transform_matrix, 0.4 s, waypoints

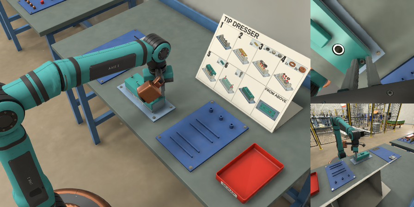R 606 -202 81, 0 0 -100, 62 -78 0, 15. Camera -177 -740 1018, 56 40 -72, 52 -85 -7
matrix: 0.783 0.622 -0.002 0.606 0.622 -0.783 0.000 -0.202 -0.002 -0.001 -1.000 0.081; gripper: 0.015

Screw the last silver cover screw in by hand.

matrix: 0.266 0.964 -0.003 0.614 0.964 -0.266 0.000 -0.174 -0.001 -0.002 -1.000 0.107; gripper: 0.019
